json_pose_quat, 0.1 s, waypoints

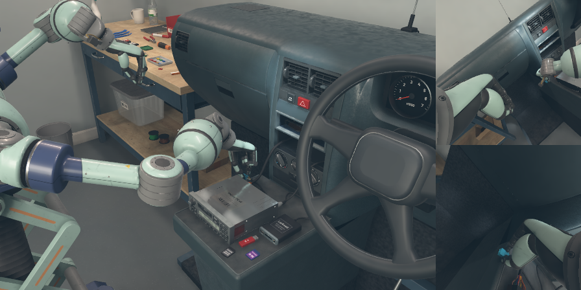R 693 -293 17, 0 -26 -96, 100 2 0, 3, tips 15 33 125, 16 58 126, 7 44 66, -10 42 59. L 476 -43 311, 10 -4 -99, -98 17 -10, 0, tips 14 -45 123, 20 -51 126, 6 -49 125, -12 -51 122. Camera 0 -1102 713, 51 71 -49, 80 -60 -2
{"right": {"position": [0.693, -0.293, 0.017], "rotation": [0.093, 0.695, 0.707, -0.094], "gripper": 0.003, "thumb": [0.015, 0.033, 0.125], "index": [0.016, 0.058, 0.126], "middle": [0.007, 0.044, 0.066], "ring": [-0.010, 0.042, 0.059]}, "left": {"position": [0.476, -0.043, 0.311], "rotation": [0.024, -0.643, 0.764, -0.047], "gripper": 0.000, "thumb": [0.014, -0.045, 0.123], "index": [0.020, -0.051, 0.126], "middle": [0.006, -0.049, 0.125], "ring": [-0.012, -0.051, 0.122]}}

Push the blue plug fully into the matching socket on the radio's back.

{"right": {"position": [0.692, -0.293, 0.017], "gripper": 0.004, "thumb": [0.015, 0.032, 0.125], "index": [0.016, 0.059, 0.126], "ring": [-0.010, 0.041, 0.060]}, "left": {"position": [0.477, -0.043, 0.310], "thumb": [0.019, -0.071, 0.109], "index": [0.019, -0.033, 0.117], "middle": [0.005, -0.041, 0.120]}}
